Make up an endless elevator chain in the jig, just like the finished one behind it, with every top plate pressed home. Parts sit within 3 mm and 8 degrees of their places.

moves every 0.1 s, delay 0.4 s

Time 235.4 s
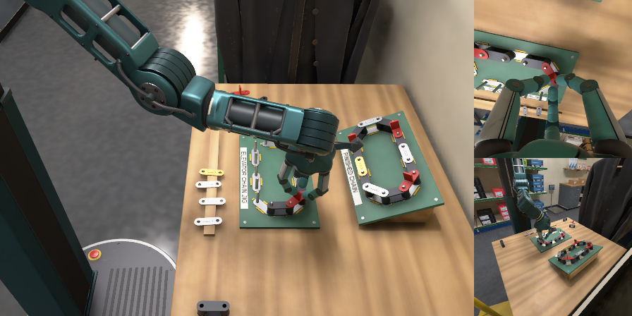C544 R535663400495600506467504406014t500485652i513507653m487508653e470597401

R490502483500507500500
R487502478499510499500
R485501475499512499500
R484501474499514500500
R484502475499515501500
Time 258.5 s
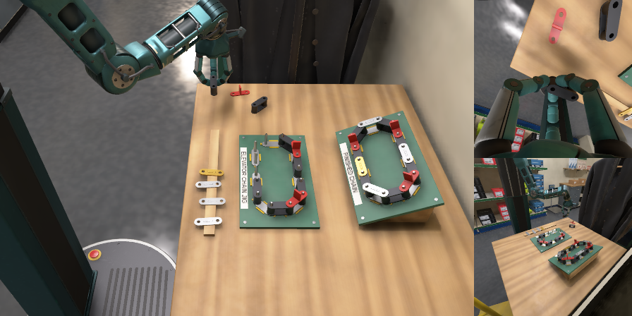C544 R485664500500600500504500400013t500485651i512507651m487508651e436616441

R517500463i488492493m513491493
R518501462499501500500i488492493m513491492
R518500462499501500500i488492493m513491492
R517500462498501500500i488492493m513491492
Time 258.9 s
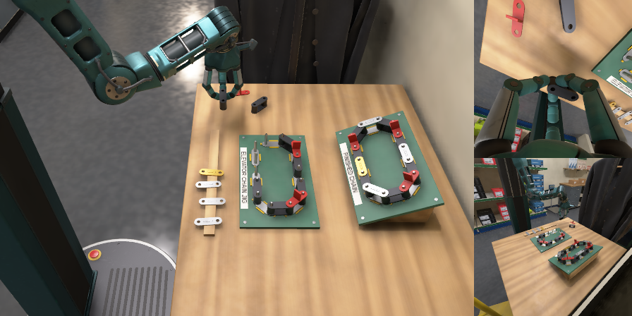C544 R492664483500600499503499400013t500485651i512507651m487507651e436618435

R517499463498501500500i488492493m513491492
R517500463499501500500i488492493m513491492
R518500463499501500500i488492493m513491492
R517500464499501500500i488492493m513490492
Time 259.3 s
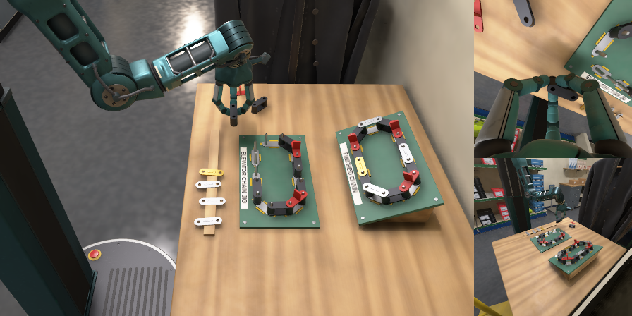C544 R499664469500600499501499400013t500485651i512507651m487507651e438618430

R515499466498501500500i488492493m513490492
R512500471i488492493m512490492
R510501477i488492493m512490492
R507502484i489492493m512490492
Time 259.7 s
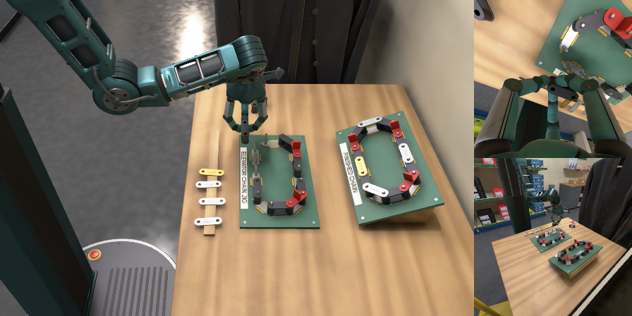C544 R507664451500600497500497400013t500485651i512507651m487507651e442617425

R505502489i489492493m512490492
R503503493i489492493m512490492
R502502496i489491493m512490492
R501502499i489491493m512490492
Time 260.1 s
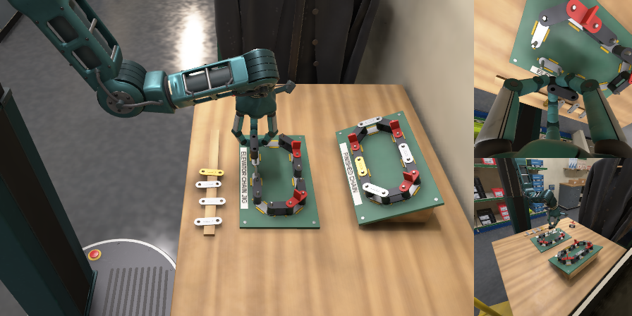C544 R511665439499600496499496400013t500485651i512507651m487507651e446616422

R500503500i489491493m512490492
Ri489491493m512490492
Ri489491493m512490492
Ri489491493m512490492
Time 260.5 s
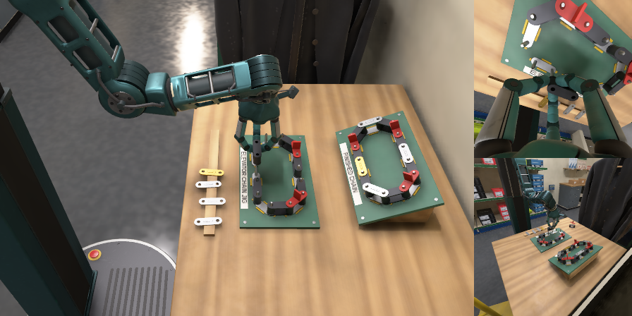C544 R513666436499600496499496400013t500485651i512507651m487507651e447615420

Ri489491493m512490492
Ri489491493m512490492
Ri489491493m512490492
Ri489491494m512489492
Ri489491494m512489492
Ri489491493m512489492
Ri489491493m512489492
Ri489491493m512489492
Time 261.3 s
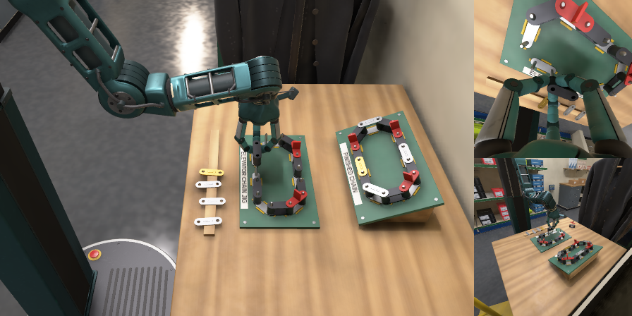C544 R513667436500600496499496400013t500485651i512507651m487507651e447615420

Ri489491493m512489492
Ri489491493m512489492
R500500500499501499500i489491493m512489492
R500501500i489491493m512489492
R499501500499501499500i489491493m512489492
R500501499i489491493m512489492
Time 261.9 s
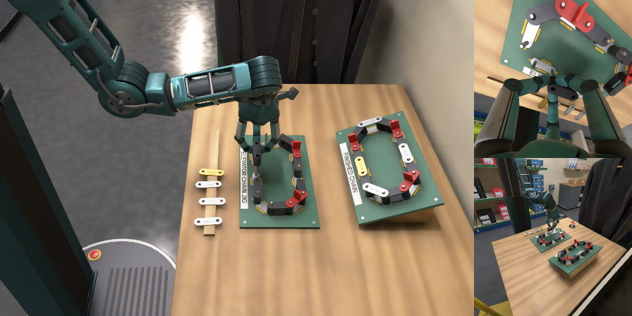C544 R513667436499600496499496400013t500485651i512507651m487507651e447615420

R500502499499500499500i489491493m512489492
Ri489491493m512489492
R500502500i489491493m512489492
R500502500i489491493m512489492
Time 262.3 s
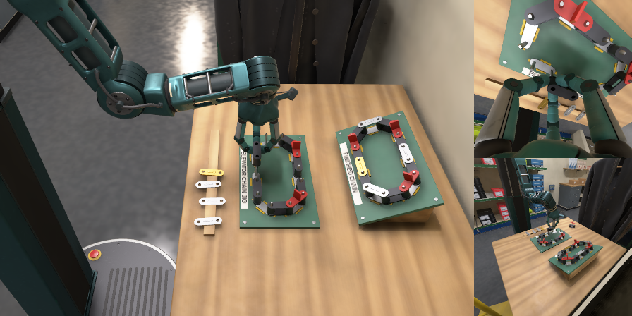C544 R512667436501600494498494400013t500485651i512507651m487507651e446615421

R500503500t500511495i489491493m512489492
R500503500i489490493m512489492
R500503500i489490493m512489492
R500503500i489490493m512489492
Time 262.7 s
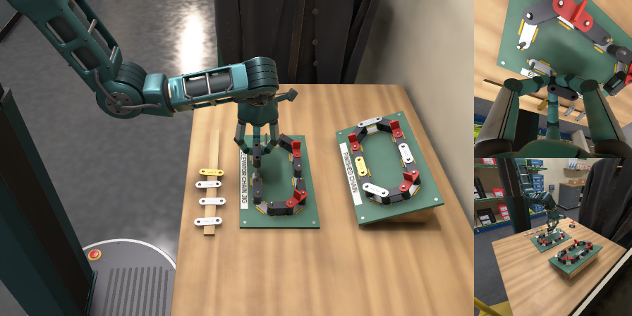C544 R513668436501600494498494400013t500485651i512507651m487507651e446616421

Ri490491493m512489492
Ri490490493m512489492
Ri490490493m512489492
Ri490490493m512489492
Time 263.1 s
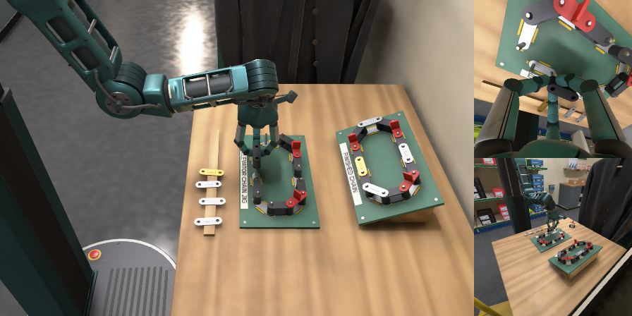C544 R513669436501600494498494400013t500485651i512507651m487507651e446616421

Ri490490493m512489492
Ri490490493m511489492
Ri490490493m511488492
R500501500500500501500i490490493m511488492
R500502500i490490493m511488492
R499502500i490490493m511488492
R499502500500499500500i490490493m511488492
Ri490490493m511488492
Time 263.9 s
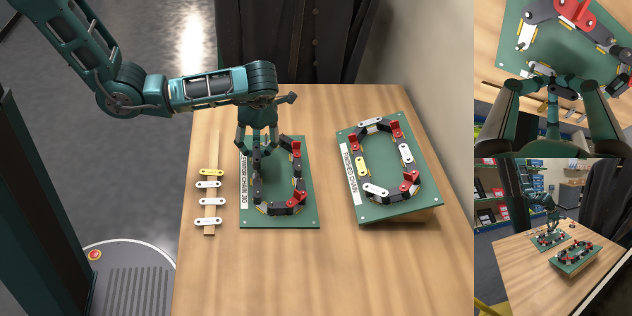C544 R513670436501600494498494400013t500485651i512507651m487507651e445616421

Ri490490493m511488492
Ri490490493m511488492
Ri490490493m511488492
Rt500508496i492493495m509491494
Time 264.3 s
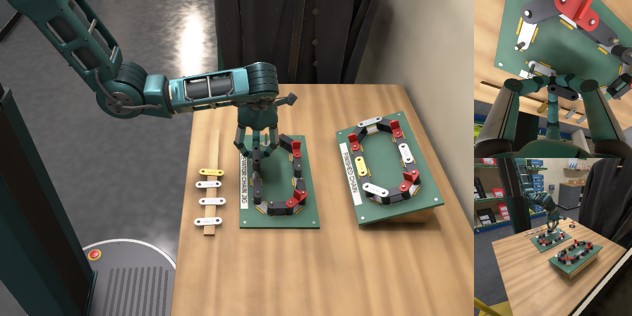C544 R512671436500600494498494400013t500485651i512507651m487507651e446616421

Rt500503499i497497499m503497499
Rt500499500i501500500m499500500
Rt500499500
Rt500498499i501501499m499501499
Rt500498499i502501499m498501499
Rt500494500i506504500m495503500
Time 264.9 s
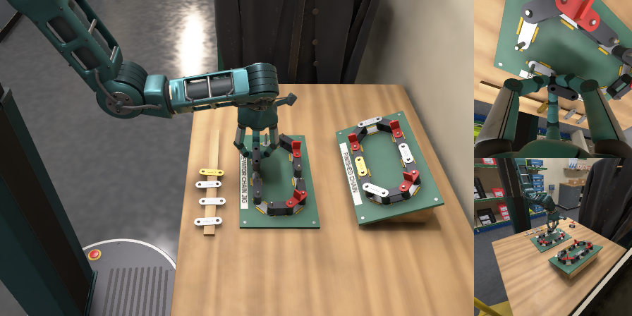C544 R512671436500600494499494400014t500484651i513507652m487508652e446616421

Rt500494501i508505500m493504500
Ri508505501m494503501
Rt500497501i504502501
Ri501500501m499501501
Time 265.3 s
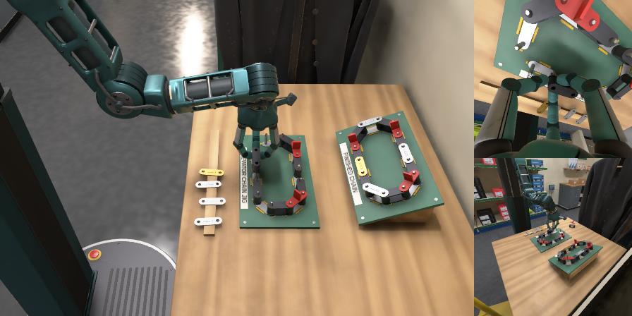C544 R512671436500600494499494400018t500482651i515508652m485509651e446616421

hold
hold
hold
hold
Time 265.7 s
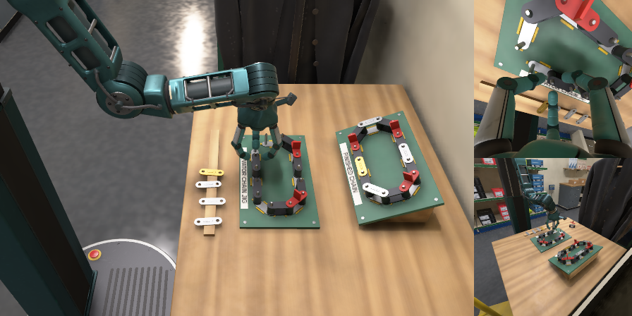C544 R512671436501600494499494400035t500475652i523513653m478513652e446616421

hold
R500497500
R500494501
R500491508
R499491517501499501500
R499494526501497501500
R499497533501495500500
R500498539501494500500
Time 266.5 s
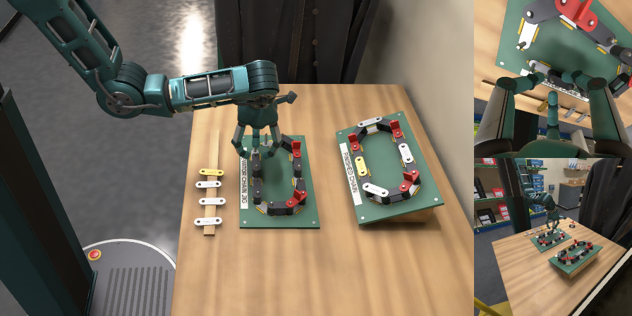C544 R512669436501600494499494400034t500475652i522513653m478513653e446615421

R501499543502493500500
R500499545502492500500
R499500545502492500500
R499500545502492500500
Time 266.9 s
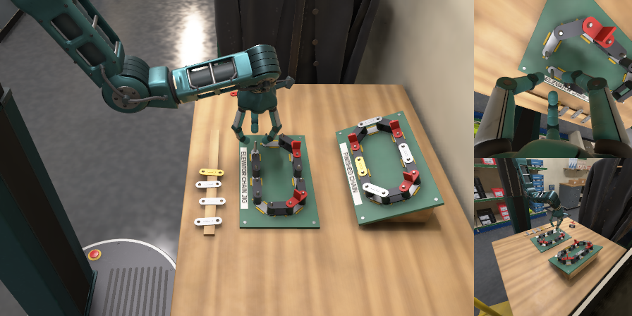C544 R512667448500600495504495400034t500475652i522513653m478513653e447615424

R500500544502492500500
R501500541502493500500
R501501537502495501500
R501502532502496500500
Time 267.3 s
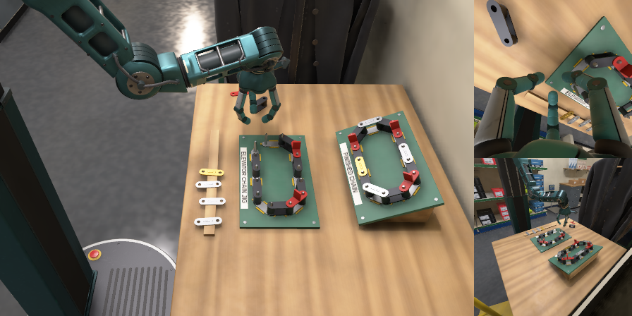C544 R513667468500600497515497401034t500475652i522513653m478513653e451612431

R500504525
R500508515501499500500
R500511505
R500511500
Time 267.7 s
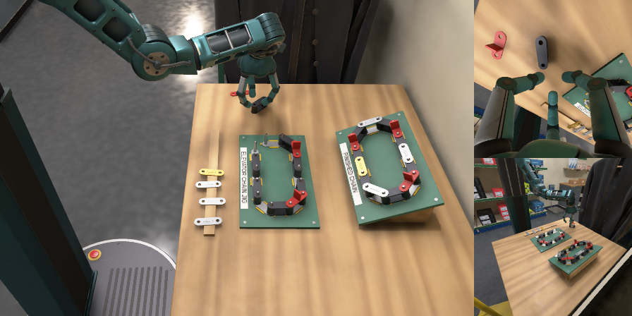C544 R513667485500600499524499403034t500475652i522513653m478513653e457607440

R500510500
R500507500
R500505500
hold
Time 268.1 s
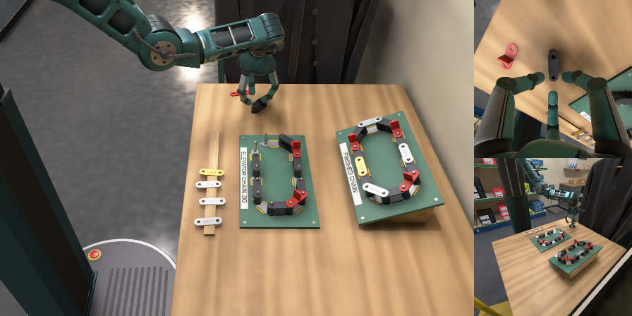C544 R513671490500600500526500404034t500475652i522513653m478513653e460604444

hold
hold
hold
hold
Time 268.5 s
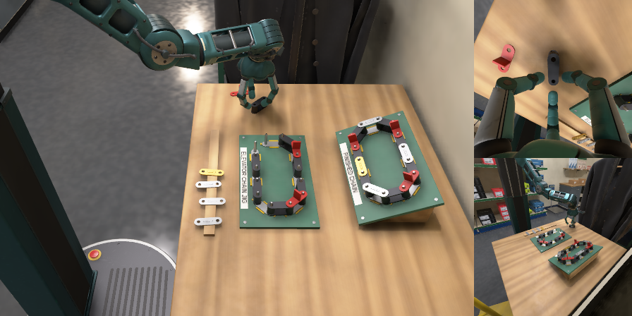C544 R513674490500600500526500403034t500475652i522513653m478513653e460603444

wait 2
R500502499500499500500
R500504498
R500506498
R501507499
R500508500
R500507500
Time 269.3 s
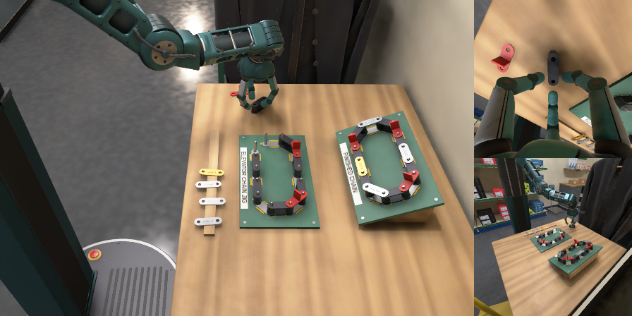C544 R513674490500600500527500404034t500475652i522513653m478513653e460603444

R499506500
R500504500
hold
hold
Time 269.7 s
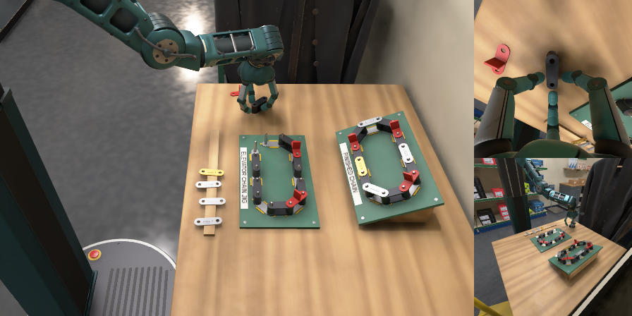C544 R513678490500600500527500404034t500475652i522513653m478513653e461603444

hold
Rt500505500i494497500m505497500
Rt500510500i490494500m510494500
Rt500511501i490494500m510494500
Rt500503499i494497498m506497498
Rt500506496i490494494m509495494
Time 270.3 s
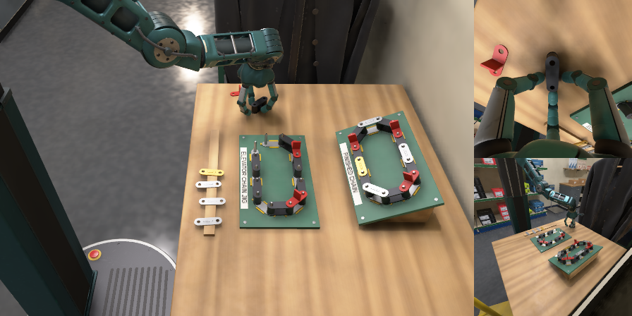C544 R513679490500600500527500404034t500475652i522513653m478513653e461602445

Rt500511493i485491490m514492491
hold
hold
hold
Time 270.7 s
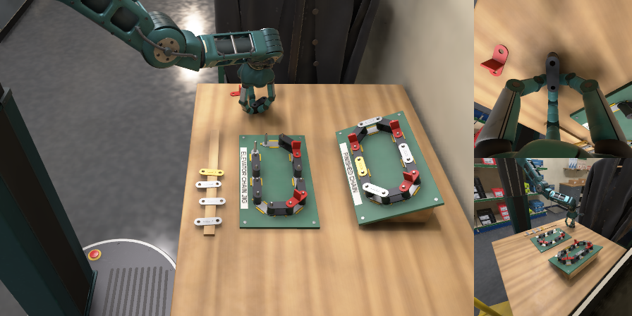C544 R513679490500600500527500404016t500484653i514508653m486508653e461602445

Ri487492492
hold
R500500500
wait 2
R500497500
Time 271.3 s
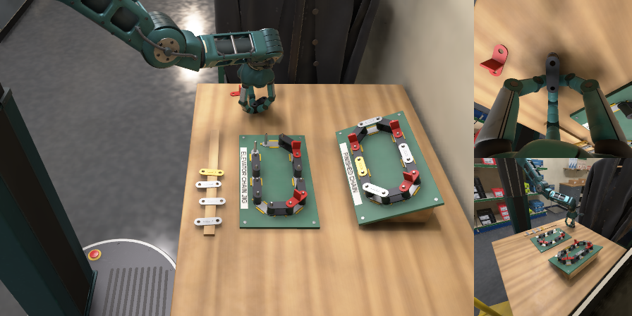C544 R513679490500600500527500404013t500485651i513507651m487507651e461602445

R500493500
R500487499
R499482499
R500476499
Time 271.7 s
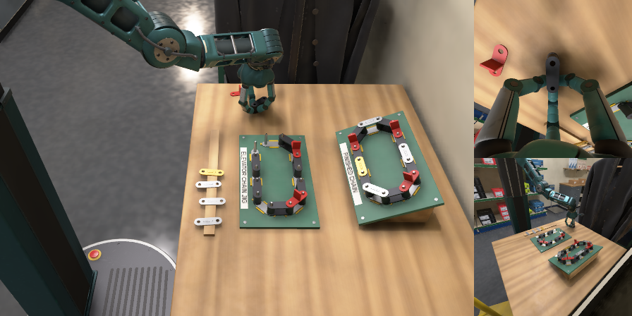C544 R513679490500600500527500404013t500485651i513507651m487507651e461602445

R500473497
R500477484
R500485469500500500500
R500493461501500499500
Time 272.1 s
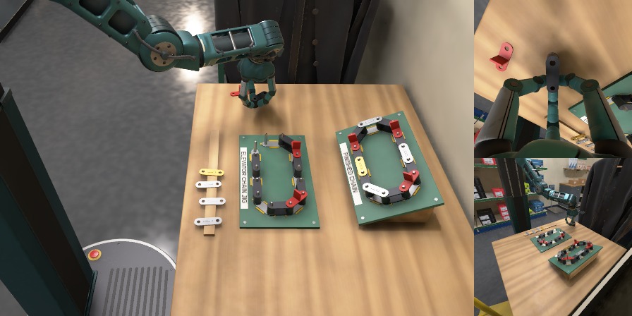C544 R513673490500600500527500404013t500485651i513507651m487507651e460604444

R500497459i487491492m512492493
R500500458501501499500i487491492m512491493
R500500459501501499500i488491492m512491493
R500501460501500499500i488491492m512491493
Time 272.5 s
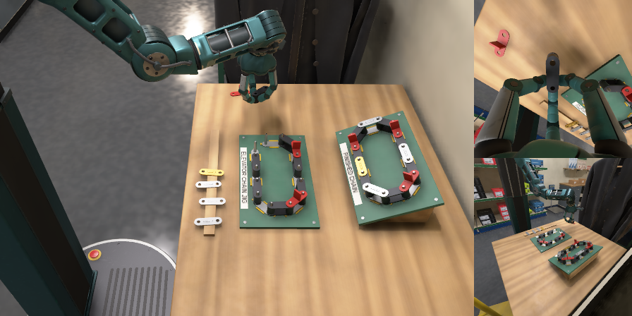C544 R513664481501600501527500404013t500485651i513507651m487507651e457607440

R500501462501500499500i488491492m512491493
R500501467i488491492m512491493
R499501473500500499500i488491492m512491493
R500501480i488491492m512491493
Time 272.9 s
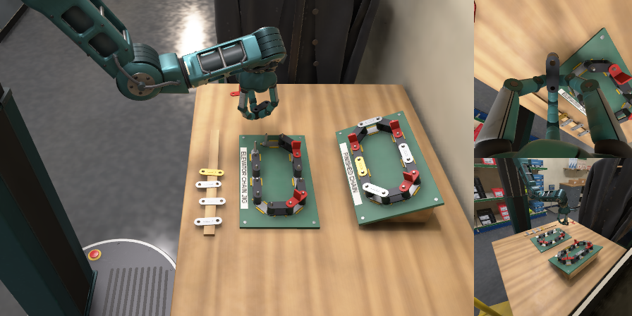C544 R513664463503600503526502404013t500485651i513507651m487507651e452612430

R500501486i488491492m512491493
R500502491i488491492m511491493
R500503494i488491492m511491493
R500503497i488491493m511491493
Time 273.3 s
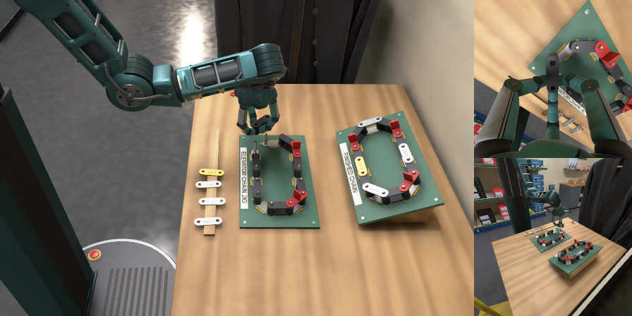C544 R512665450504600504526503404013t500485651i513507651m487507651e449614424

R500502499i488491493m511491493
R500501500i488491492m511491493
Ri488490492m511491493
Ri488490492m511491493
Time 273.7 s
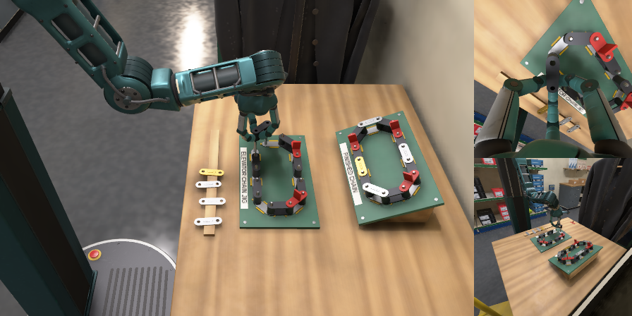C544 R512666446504600504526503404013t500485651i512507651m487507651e449614423

Ri488490492m511491493
Ri488490492m511490493
Ri488490492m511490493
Ri488490492m511490493
R500500500i488490492m511490493
Ri488490492m511490493
Rt500511495i488490492m511490493
Ri488490492m511490493
Ri488490492m511490493
Ri488490492m511490493
Ri488490492m511490493
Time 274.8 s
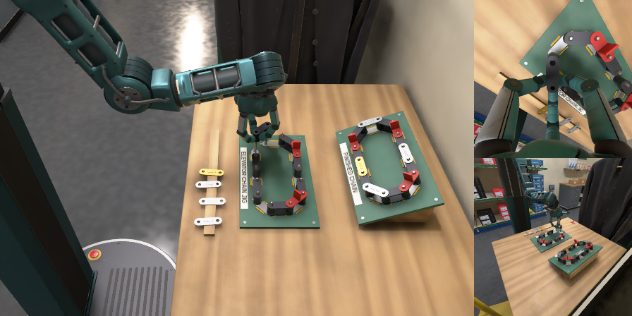C544 R513667446504600504526502404013t500485651i513507651m488507651e449614423

R499500500i488490492m511490493
R499501500i488490492m511490493
R499502500500500501500i489490492m511490493
R499502500i489490492m511490493
R500502500i489490492m511490493
R500502500i489490492m510490493
R500502500i489489492m510490493
R500503500i489489492m510490493
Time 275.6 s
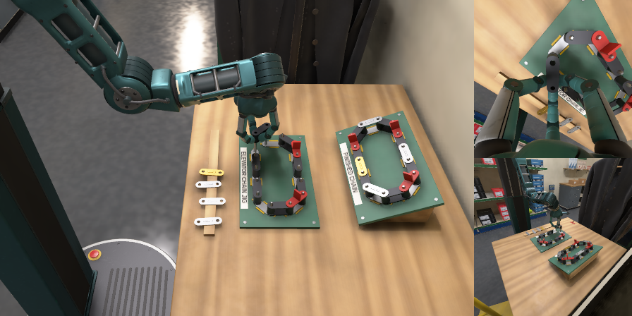C544 R512667446503600504526503404013t500485651i513507651m487507651e449614423

R500504500i489489492m510490493
R500504500i489489492m510490493
R500503500i489489492m510490493
Rt500511494i489489492m510490493
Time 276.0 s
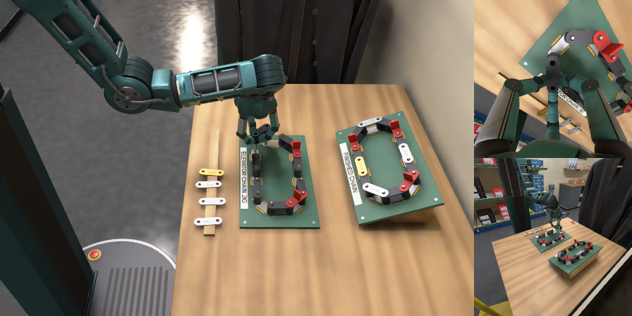C544 R512668446503600504526503404013t500485651i513507651m487507651e449614423

Ri489489493m510490493
Ri489489493m510490493
R500500500i489489492m510490493
Ri489489492m510490493
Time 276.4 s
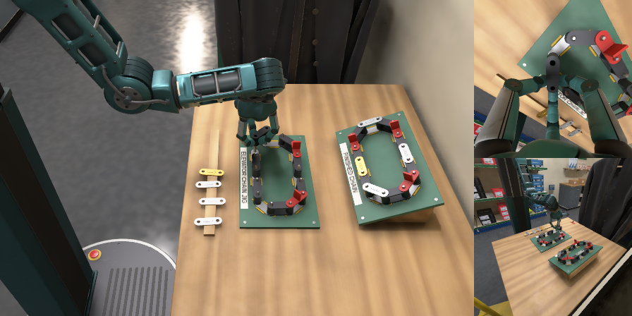C544 R512670446503600504526503404013t500485651i513507651m487507651e449614423

Ri489489492m510490493
Ri489489492m510490493
R500501500i489489492m510490493
R500502500i489489492m510490493
R500503500i489489493m510490494
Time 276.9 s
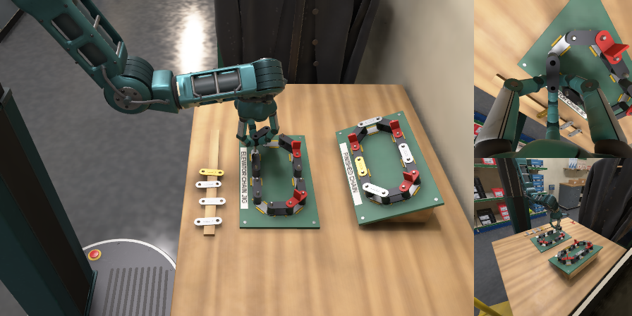C544 R512670446503600504526503404013t500485651i513507651m487507651e449614423

R500504500i489489493m510490494
R500505500500501499500i489489492m510490493
R500505500i489489492m510490493
R499505500500500500500i489489492m510490493
R499505500i489489492m510490493
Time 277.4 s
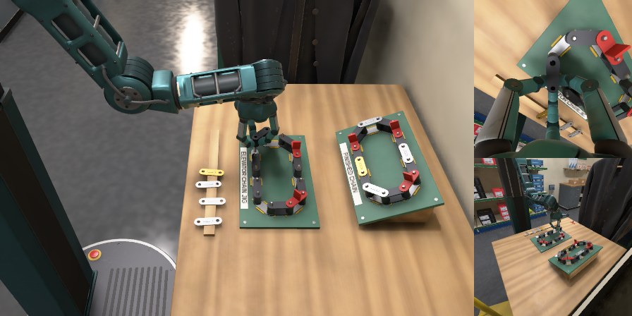C544 R512671446503600504526503404013t500485651i513507651m487507651e449614423

R500505500i489489492m510490493
R500505500i489489492m510490493
R500504500i489489493m510490494
R500503500i489489493m510490494
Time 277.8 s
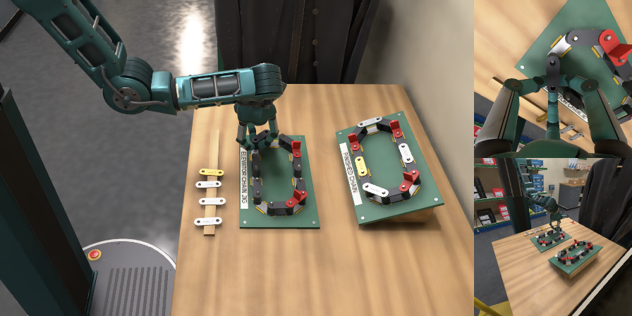C544 R512673446504600503526502403013t500485651i513507651m487507651e449614423

R500502500i489489492m510490493
R500502500i489489492m510489493
Ri489489492m510489493
Rt500511494i489489492m510490493
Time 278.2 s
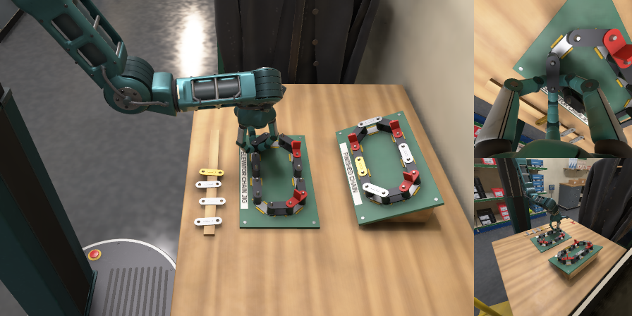C544 R512676446504600503526502403013t500485651i513507651m487507651e449614423

Ri489489492m510490493
Ri489489492m510489493
Ri489489493m510490494
Ri489489493m510490494
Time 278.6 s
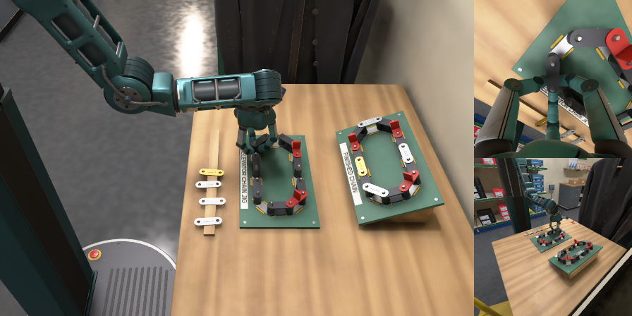C544 R512676446504600503526502403013t500485651i513507651m487507651e449614423

Rt500509496i492492495m507492495
Rt500503499i497497499m503497499
Rt500499500i501500500m499500500
Rt500499500
Rt500498499i501501499m499501499
Rt500498499i502501499m498501499
Rt500494500i506503500m494503500
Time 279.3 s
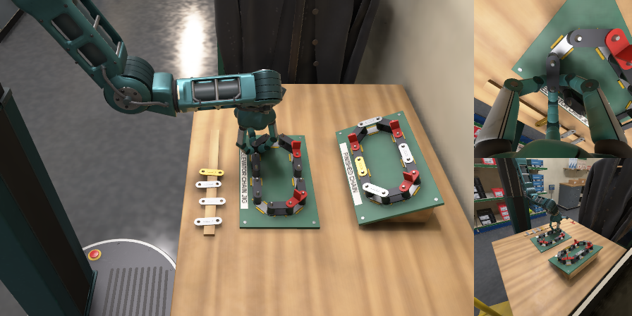C544 R512676446504600503526502403014t500484651i514508652m487508652e449614423

Rt500493501i507504501m493504501
hold
Rt500497501
hold
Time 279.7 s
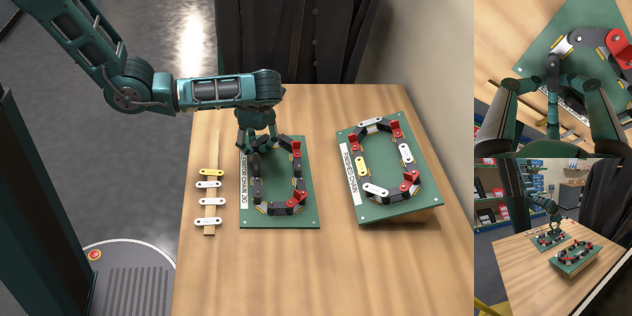C544 R512676446504600504526502403019t500482651i515509651m485509651e449614423

hold
R500497500
R500493500
R500487500
R499483502
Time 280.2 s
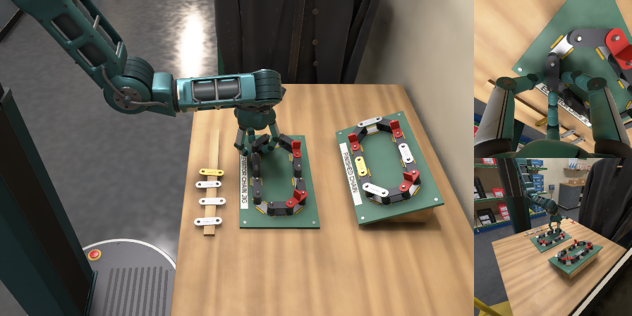C544 R512676446504600504526502403033t500475652i522512652m479512652e449614423

R497481513500498500500
R495483526500496500500
R494489536499494500500
R494496540499493501500
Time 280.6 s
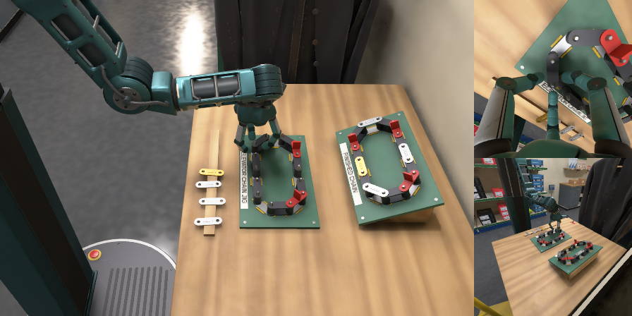C544 R512673446504600504526502403034t500475652i522512652m479512652e449614423

R494499542499491501500
R495499543499490501500
R494499542500490501500
R493499542500489500500
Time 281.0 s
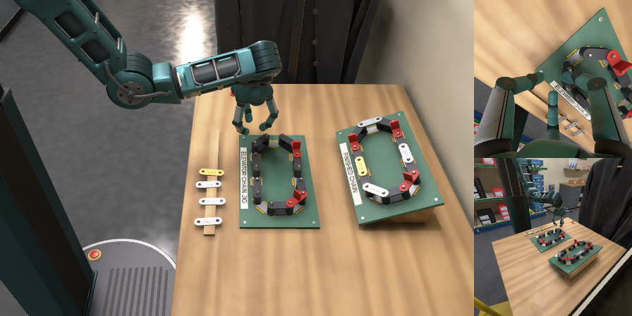C544 R510667458504600503532502405034t500475652i522512652m479512652e449614426

R492500542500489500500
R492500542499489501500
R493500542499490501500
R494499541500490500500
